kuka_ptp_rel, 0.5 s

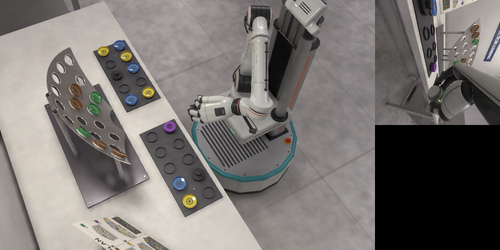R joints -57 -14 117 -102 120 5, 391 107 923, 0 -80 -60, 100 -5 6, 31, tips 21 40 176, 34 105 179, 8 80 172, -14 61 79, -31 59 72. Torso joints 203. Base. Camera 887 903 2254, -26 -47 -84, -88 48 0

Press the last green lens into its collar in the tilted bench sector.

PTP_REL {A1 15.25, A2 -3.89, A3 2.08, A4 3.41, A5 -27.97, A6 -0.29}
GRIP(16.6)
SET_index({index_x 0.0, index_y -1.1, index_z -0.5})
SET_middle({middle_x -0.1, middle_y 2.6, middle_z 0.4})
